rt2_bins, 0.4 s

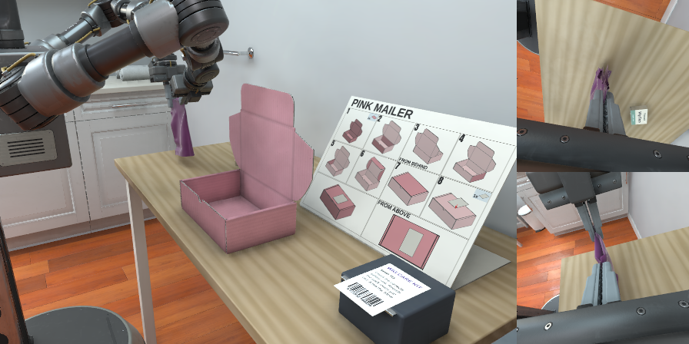R 479 -5 216, 1 82 -57, 100 -2 0, 2. L 474 97 189, 1 -20 -98, 100 5 0, 3. Base. Camera 69 -1195 425, 46 82 -34, 87 -49 0

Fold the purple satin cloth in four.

0 130 129 124 141 128 133 255 133 130 133 146 129 121 255 128 128 128
